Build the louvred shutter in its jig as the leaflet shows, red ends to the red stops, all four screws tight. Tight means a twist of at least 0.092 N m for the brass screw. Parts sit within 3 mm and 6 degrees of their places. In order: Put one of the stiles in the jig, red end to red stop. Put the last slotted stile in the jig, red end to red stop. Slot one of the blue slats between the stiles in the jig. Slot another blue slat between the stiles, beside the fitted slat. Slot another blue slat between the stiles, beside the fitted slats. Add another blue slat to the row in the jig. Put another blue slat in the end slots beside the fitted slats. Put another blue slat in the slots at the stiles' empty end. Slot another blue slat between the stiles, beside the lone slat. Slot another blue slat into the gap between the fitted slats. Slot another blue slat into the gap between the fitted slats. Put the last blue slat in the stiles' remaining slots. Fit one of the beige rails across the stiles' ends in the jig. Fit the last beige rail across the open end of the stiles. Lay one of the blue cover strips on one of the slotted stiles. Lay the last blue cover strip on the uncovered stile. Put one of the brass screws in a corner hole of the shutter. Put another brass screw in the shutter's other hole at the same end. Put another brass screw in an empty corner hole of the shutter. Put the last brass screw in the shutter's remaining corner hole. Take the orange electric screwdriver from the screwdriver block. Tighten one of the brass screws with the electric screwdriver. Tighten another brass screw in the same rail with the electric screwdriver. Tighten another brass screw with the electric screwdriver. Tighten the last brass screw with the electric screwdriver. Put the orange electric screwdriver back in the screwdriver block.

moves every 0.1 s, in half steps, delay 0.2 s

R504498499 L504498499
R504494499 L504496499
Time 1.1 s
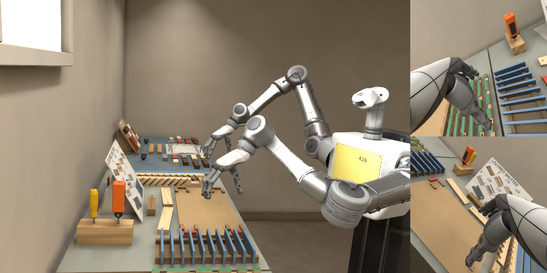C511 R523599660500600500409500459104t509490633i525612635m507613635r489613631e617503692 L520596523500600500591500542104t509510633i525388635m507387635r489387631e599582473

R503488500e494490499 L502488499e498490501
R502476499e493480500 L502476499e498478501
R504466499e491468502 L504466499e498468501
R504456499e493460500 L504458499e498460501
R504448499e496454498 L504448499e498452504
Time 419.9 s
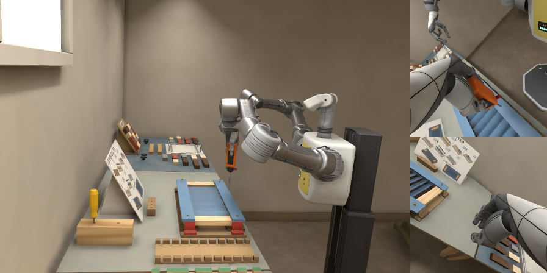C511 R537585752500600500401500488018t516534634i526568635m507568635r489543571e642553792 L535590642501600495480495402036t514476634i525425635m507424635r489427631e545556540

L485492608501502502500t501459484e461494603
L488492605t501459484e468492603
L489494604503502500500t501459484e476494600
L490494599503502500500t501459485
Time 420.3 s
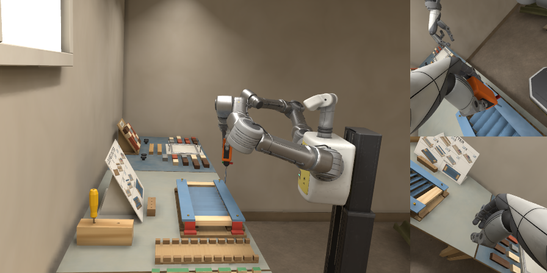C511 R537586752500600500401500488018t516534634i526568635m507568635r489543571e642553792 L532589664501600494479494402036t514476634i525425635m507424635r489427631e537554562

L490496596501502502500t501459484
L491498583502502503500t501459484
L492502565502502503500t501459484
L494506538t501459484
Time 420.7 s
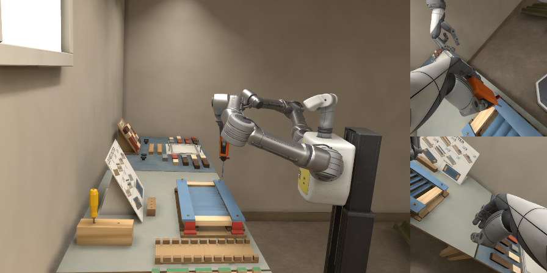C511 R537586752500600500401500488018t516534634i526568635m507568635r489543571e642553792 L530589685501600494477494403036t514476634i525425635m507424635r489427631e534553581

L498508517t501459484
Lt501459484
Lt501459484
Lt501459484
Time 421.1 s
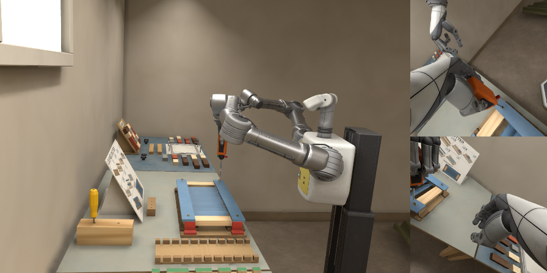C511 R537586752500600500401500488018t516534634i526568635m507568635r489543571e642553792 L529590693500600495476495403036t514476634i525425635m507424635r489427631e533555587

Lt501459484
Lt501459484
Lt501459484
L502498496t501459484
L501496494t501459484
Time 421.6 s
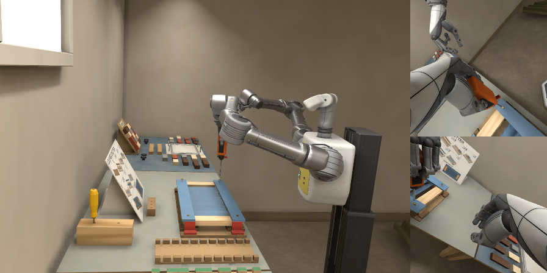C511 R537586752500600500401499488018t516534634i526568635m507568635r489543571e642553792 L528591693500600495476495403036t514476634i525425635m507424635r489427631e533555587

Lt501459484
Lt501459484
Lt501459484
Lt501459484
L503498498t501459484
L502504499499498498500t501459484
L500512500499496498500t501459484
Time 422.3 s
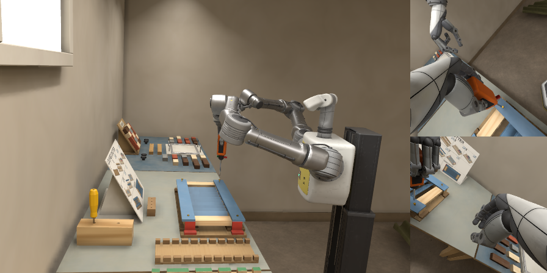C511 R537586752500600500401499488018t516534634i526568635m507568635r489543571e642553792 L528591692500600495476495403036t514476634i525425635m507424635r489427631e533555586

L499514498t501459484
L500514497502498499500t501459484e497508502
L502510499t501459484e498504501
L502510499t501459484
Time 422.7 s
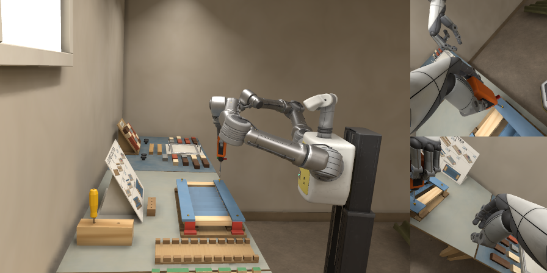C511 R537586752500600500401499488018t516534634i526568635m507568635r489543571e642553792 L528594693501600494478495403036t514476634i525425635m507424635r489427631e533556586

L502508499t501459484
L503504498t501459484
L503502498t501459484
Lt501459484
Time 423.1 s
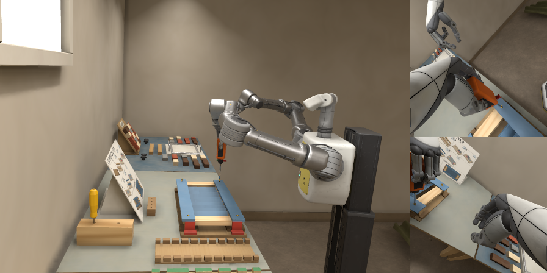C511 R537586752500600500401499488018t516534634i526568635m507568635r489543571e642553792 L528596693502600495479495402036t514476634i525425635m507424635r489427631e533557586

Lt501459484
Lt501459484
Lt501459484
L502506496t501459484
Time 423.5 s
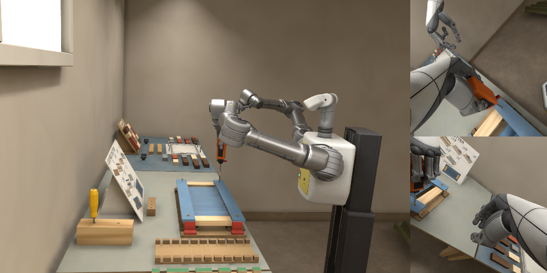C511 R537586752500600500401499488018t516534634i526568635m507568635r489543571e642553792 L528596693502600495479496402036t514476634i525425635m507424635r489427631e533557586

L502510496t501459484
L502512496500502500500t501459484
Lt501459484r501505499
L500514497t501459485
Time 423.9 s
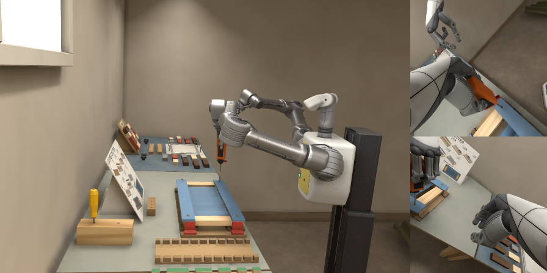C511 R538585752499600500401499488018t516534634i526568635m507568635r489543571e642553792 L528596693501600495479496402036t514476634i525425635m507424635r489427631e532557586

Lt501459485
L500514497497502500500t501459485
Lt501459484
Lt501459484
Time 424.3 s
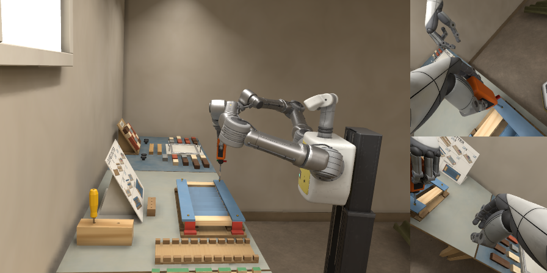C511 R538585752499600500401499488018t516534634i526568635m507568635r489543571e642552792 L528596693501600495478496403036t514476634i525425635m507424635r490427631e532557586

L501514494500502500500t501459484
Lt501460485
Lt501460485
Lt501459485i497524492
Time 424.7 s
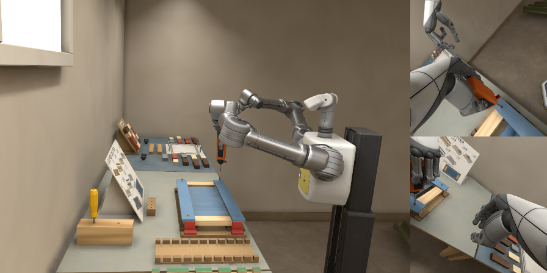C511 R538585752499600500401499488018t516534634i526568635m507568635r489543571e642553792 L528597693501600495476495403036t514476634i525425635m507424635r490427631e532558586

L502512496499502498500t501459484
L502514496t501459484
Lt501459484
Lt501460484
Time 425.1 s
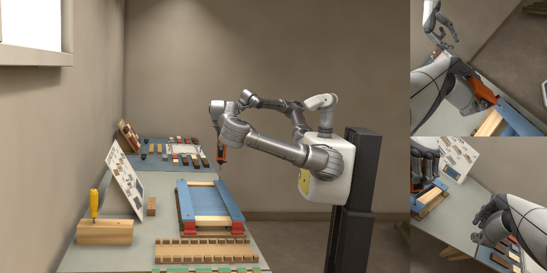C511 R538585752499600500401499488018t516534634i526568635m507568635r489543571e642553792 L528597693501600495476495403036t514476634i524425635m507424635r490427631e532558586

L502514496500502500500t501460484
Lt501459484
Lt501459485
L499512496497502500500t501460485
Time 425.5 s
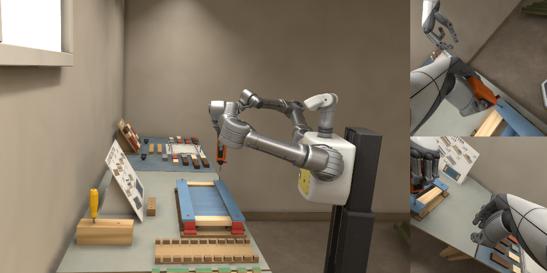C511 R538585752499600500401499488018t516534634i526568635m507568635r489543571e642553792 L528598693501600495475496403036t514476633i524425635m507424635r490427631e532559586

L499514496t501460485
L500514497499502498500t501459485
Lt501459485r500505499
Lt501459485
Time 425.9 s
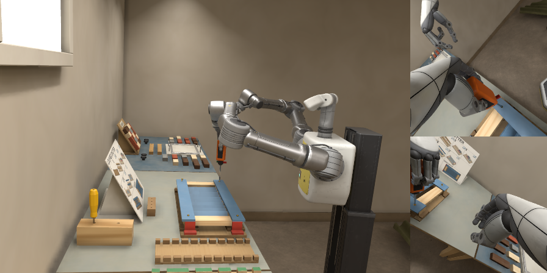C511 R538585752499600500401499488018t516534634i526568635m507568635r489543571e642553792 L528598693501600495474495404036t514476634i524425635m507424635r490427631e532559587

Lt501459485
L502512496500502500500t501459485
L504512495t501459485
L504514495t501459485
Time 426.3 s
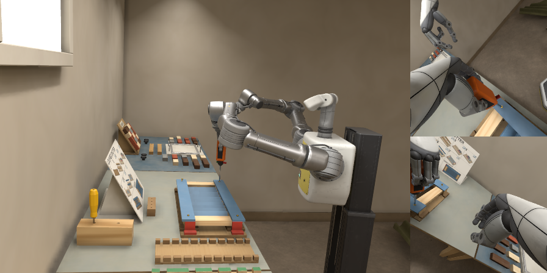C511 R538585752500600500401499488018t516534634i526568635m507568635r489543571e642553792 L528598693501600495474496404036t514476634i524425635m507424635r489427631e532559587

L502514496497502500500t501459485
Lt501459485
Lt501459485
L501514494500502500500t501459485
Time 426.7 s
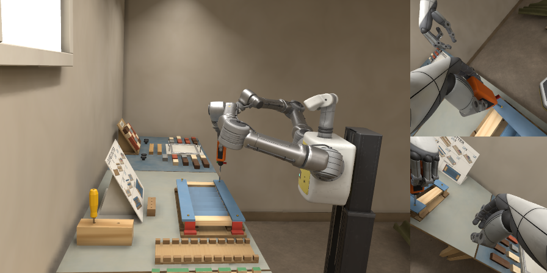C511 R538585752499600500401499488018t516534634i526568635m507568635r489543571e642553792 L528599693501600495472495404036t514476634i524425635m507424635r489427631e532560587

Lt501460485
L499514496t501460485r501505499
L500498497500500500500t500460485
Lt500460485
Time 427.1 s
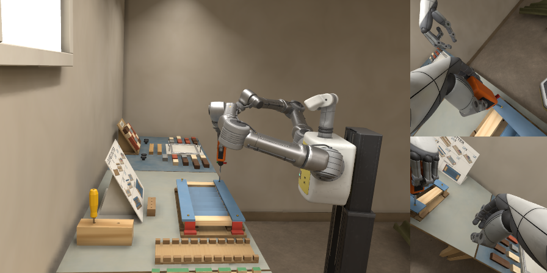C511 R538585752499600500401499488018t516534634i526568635m507568635r489543571e642553792 L528599693501600495473496404036t514476633i523424635m506424634r488428631e532560586

Lt500460485
Lt500460485
Lt500460485
L503498498500502500500t500460485
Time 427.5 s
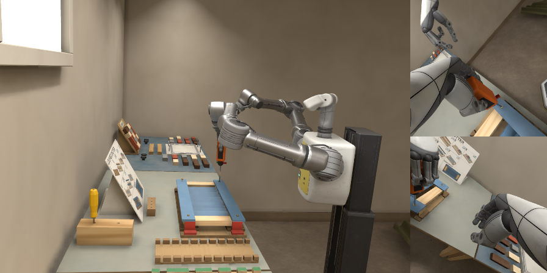C511 R537585752500600500401500488018t516534634i526568635m507568635r489543571e642553792 L528599693501600495475496403036t514476633i523424635m506424635r489427631e532559586

L502498499500498500500t500460485
L502496499500494500500t500460485
L502494499500492500500t500460485
L500486497500492500500t500459485
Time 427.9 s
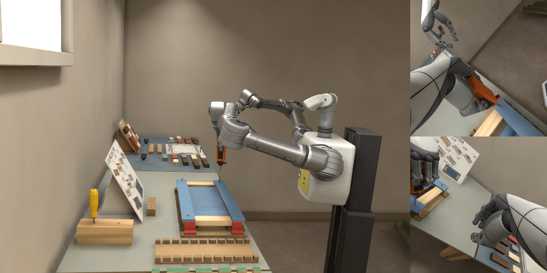C511 R537585752500600500401499488018t516534634i526568635m507568635r489543571e642553792 L528599693501600495477496403036t514476633i524424635m506424635r489427631e532559586

L502476496500492500500t500459485
L494466495t500459484
L481466495501498502500t500459484
L457468493501496502500t500459485i499523493
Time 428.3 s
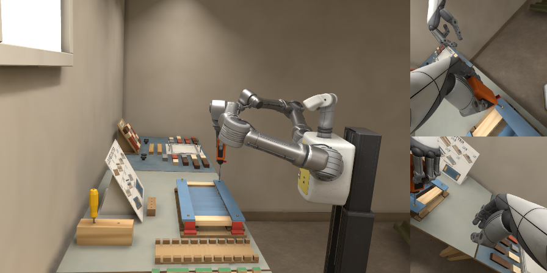C511 R537586752500600500401500488018t516534634i526568635m507568635r489543571e642553792 L527596693502600495483496402036t514476634i524425635m507424635r489427632e532557585

L433474488500494500500t500459485
L412478484500494500500t500459485e500500520
L405484482500494500500t500459484e500502526
L401488483498494501500t500459484e500506536
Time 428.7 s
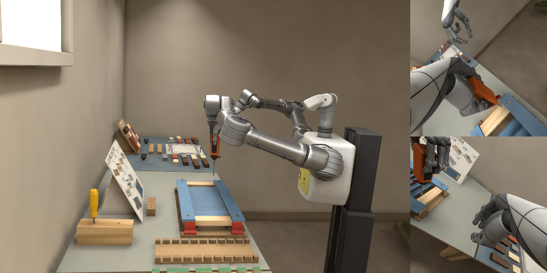C511 R537586752500600500401499488018t516534634i526568635m507568635r489543571e642553792 L514590691502600496486496401036t514476634i526425635m507424635r489427632e533556587

L397490484500494503500t500459484e500508546
L396490487500494503500t500459485e504502560
L403490489500494503500t500459485
L419492489500494503500t500459484
